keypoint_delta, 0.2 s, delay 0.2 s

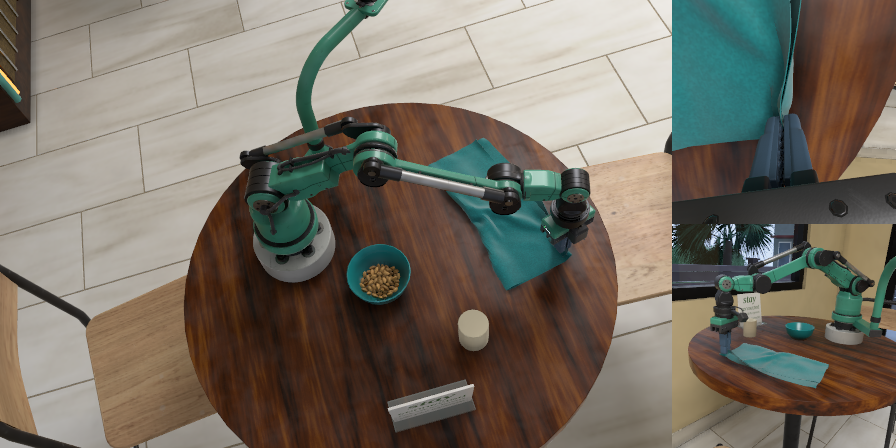R 193 1092 572, 0 100 0, 88 0 48, 2. Camera 1866, -15 85 51, 98 17 0

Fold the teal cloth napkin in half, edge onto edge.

R500500500503501501495501497
